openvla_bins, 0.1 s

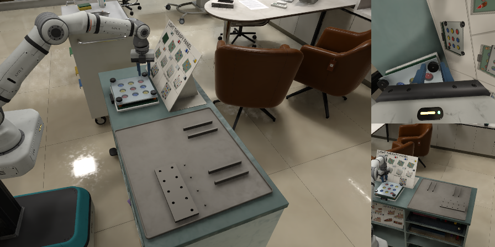R -210 -257 1356, -2 75 67, 100 -4 7, 36. Base. Camera 781, 1 -75 -66

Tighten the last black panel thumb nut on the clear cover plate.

128 128 128 128 128 128 1 128 128 128
